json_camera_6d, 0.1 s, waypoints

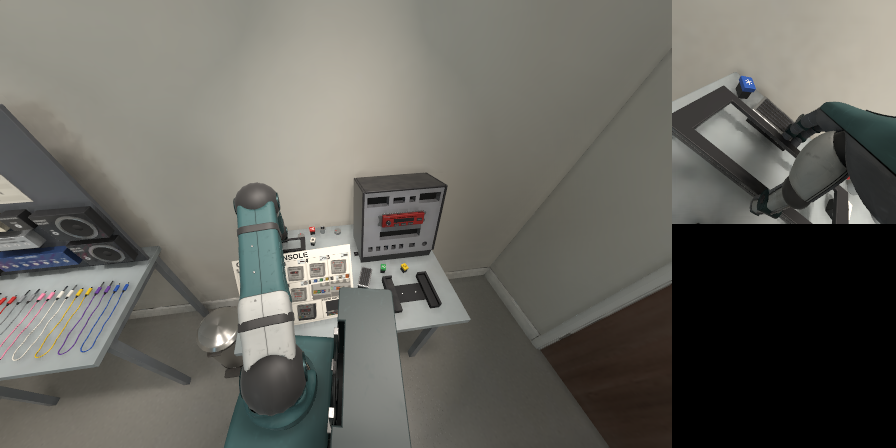R -269 102 1082, -5 72 70, -17 -69 70, 74, tips 15 3 125, 21 91 126, 4 92 125. Base. Head -86 45. Camera 902, 0 -71 -70
{"arm": {"position": [-0.269, 0.102, 1.082], "rotation": [-0.985, 0.081, -0.152, -0.165, -0.694, 0.701], "gripper": 0.074, "thumb": [0.015, 0.003, 0.125], "index": [0.021, 0.091, 0.126], "middle": [0.004, 0.092, 0.125]}, "base": [0.000, 0.000, 0.000], "head": [-1.509, 0.777]}

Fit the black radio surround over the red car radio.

{"arm": {"position": [-0.270, 0.073, 1.057], "rotation": [-0.984, 0.085, -0.157, -0.172, -0.694, 0.700], "gripper": 0.060, "thumb": [0.017, 0.033, 0.124], "index": [0.020, 0.070, 0.125], "middle": [0.004, 0.083, 0.124]}, "base": [0.000, 0.000, 0.000], "head": [-1.507, 0.777]}
